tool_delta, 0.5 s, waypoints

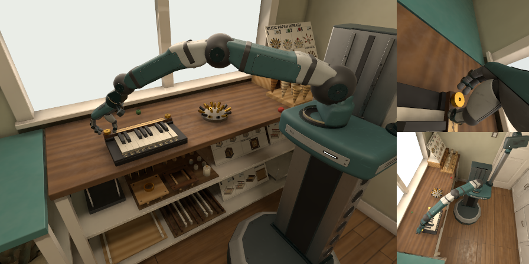R -374 503 805, 0 98 18, -100 0 -1, 42, tips 15 18 124, 24 76 125, 7 75 125. Base. Camera 574, 0 54 84, 100 0 0

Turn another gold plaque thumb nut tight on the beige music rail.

R500500499495485483465t500514500i499483500m500484500
